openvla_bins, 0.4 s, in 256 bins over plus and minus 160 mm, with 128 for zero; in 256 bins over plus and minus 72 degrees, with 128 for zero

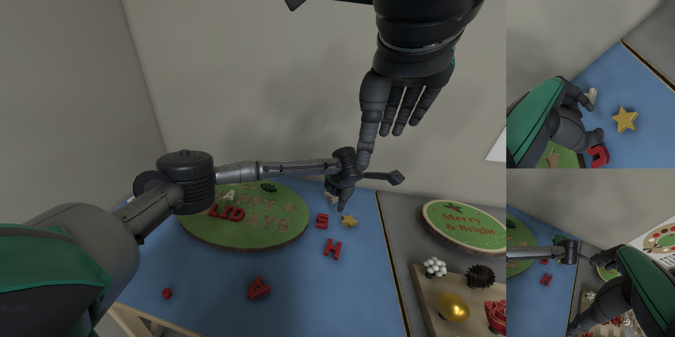R 163 -37 300, 5 84 54, 55 -48 69, 96, tips 15 -12 123, 21 106 124, 4 106 125, -13 107 122, -28 104 102. L 261 103 647, 5 84 55, -34 53 -78, 18, tips 15 -24 124, 15 -69 125, 6 -44 74, -10 -40 66, -22 -40 59. Base. Head 33 29. Camera 521, -5 -84 -55

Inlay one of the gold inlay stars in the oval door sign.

128 128 128 128 128 128 255 128 128 128 128 128 128 128 128 128 128 128 128 128 128 128 135 143 133 128 128 128 45 128 128 128 128 128 128 128 128 128 128 128 128 128 128 128 128 128 128 128 128
